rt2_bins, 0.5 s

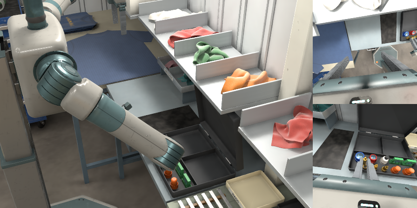R 424 -53 85, 76 0 -65, 0 -100 0, 15. L 439 407 417, 0 0 -100, 0 -100 0, 128. Base. Camera 7 -1286 1191, 28 77 -58, 94 -35 -2

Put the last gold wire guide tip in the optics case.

0 128 127 116 128 126 128 235 128 128 128 128 128 128 0 128 128 128
